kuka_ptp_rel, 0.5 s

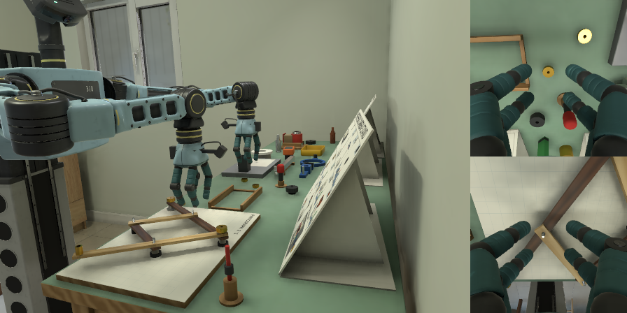R joints 79 34 -82 99 -99 93 -17, 469 -106 76, 0 -1 -100, -16 -99 1, 37, tips 19 -27 131, 19 27 131, -19 27 131, -19 -27 131. L joints 77 47 -75 85 -99 95 114, 536 261 92, -1 0 -100, 21 98 0, 36, tips 19 26 131, 19 -26 131, -19 -26 131, -19 26 131. Torso joints 631. Base. Camera 743 -838 326, -22 96 -20, 98 21 -5

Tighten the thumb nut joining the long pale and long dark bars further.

R: PTP_REL {A1 0.56, A2 0.87, A3 -0.41, A4 -3.62, A5 0.44, A6 -1.25, A7 -24.49}
R: GRIP(36.6)
